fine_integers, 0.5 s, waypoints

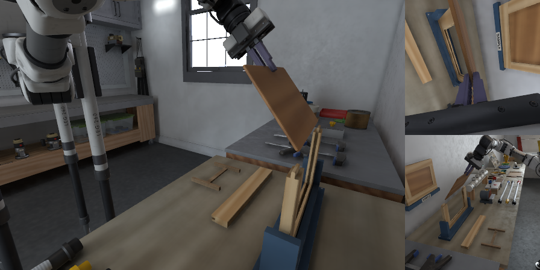R 715 290 1196, 62 1 -79, 79 1 62, 5. Base. Camera 877 -206 1188, -55 78 -30, 81 58 0
71537,29007,119600,18281,18523,6350,544,0,0,0

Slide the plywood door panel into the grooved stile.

72095,28914,118600,18221,18422,6479,0,-77,-12,-5
